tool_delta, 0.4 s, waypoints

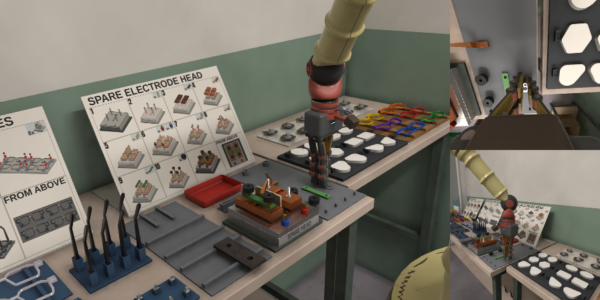R 219 496 991, 0 100 -1, 75 0 66, 8. Base. Camera 1342, -2 38 92, 100 5 0

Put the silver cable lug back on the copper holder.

R500493455500500500493 B500500500
